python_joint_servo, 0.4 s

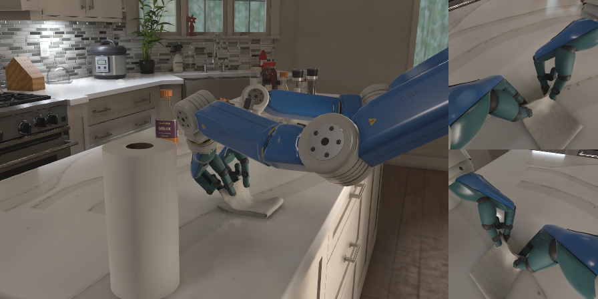R joints 47 20 -26 63 62 -81 30, 620 -38 41, -54 45 -71, 84 22 -50, 0, tips 15 36 126, 17 51 125, 6 44 68. L joints 52 12 -20 54 49 -88 23, 628 26 41, -58 -29 -76, -81 25 53, 0, tips 15 -40 125, 17 -54 126, 7 -44 67. Torso joints 727. Base. Camera 246 941 402, 38 -89 -25, -92 -40 1
right.servo_j([0.817, 0.348, -0.457, 1.094, 1.083, -1.410, 0.530])
right.gripper.move(0.000)
right.move_thumb(0.015, 0.036, 0.126)
right.move_index(0.017, 0.051, 0.125)
right.move_middle(0.006, 0.044, 0.068)
left.servo_j([0.904, 0.204, -0.345, 0.947, 0.849, -1.538, 0.393])
left.gripper.move(0.000)
left.move_thumb(0.015, -0.040, 0.125)
left.move_index(0.017, -0.054, 0.126)
left.move_middle(0.007, -0.044, 0.067)
torso.move(0.727)
base.move(0.000, 0.000, 0.000)

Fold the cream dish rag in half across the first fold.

right.servo_j([0.848, 0.324, -0.455, 0.993, 1.102, -1.418, 0.500])
right.move_thumb(0.016, 0.047, 0.123)
right.move_index(0.018, 0.045, 0.123)
left.servo_j([0.953, 0.184, -0.341, 0.811, 0.872, -1.529, 0.352])
left.move_thumb(0.015, -0.047, 0.123)
left.move_index(0.018, -0.046, 0.124)
left.move_middle(0.007, -0.044, 0.068)
